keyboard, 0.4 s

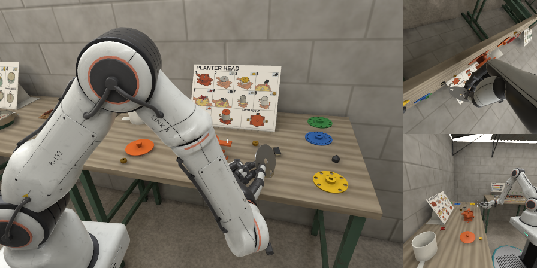R 143 524 634, 65 -8 76, -68 39 62, 0, tips 21 58 176, 34 75 177, 8 76 177, -14 61 80, -31 59 72. Base. Camera 627, -4 52 86, 100 7 0

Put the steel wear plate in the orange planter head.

> d1 r3 w2 i6 q1 j14
